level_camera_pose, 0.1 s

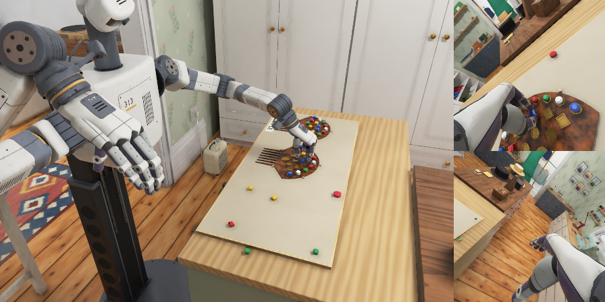R -174 317 469, 0 100 0, 93 0 -38, 96, tips 15 -12 123, 21 106 124, 4 106 125, -13 107 122, -28 104 102. L 260 719 1112, 0 100 0, -92 0 38, 3, tips 15 -34 124, 16 -58 125, 7 -45 62, -10 -43 56, -22 -41 51. Base. Camera 759, -2 52 86, 100 4 0
R457579367500600500593500462096t500500500i500500500m500500500r500500500l500500500 L565680528500600500408500538003t500500500i500500500m500500500r500500500l500500500 B500500500

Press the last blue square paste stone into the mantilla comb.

L565680528500600500407500538000t501488496i502512496
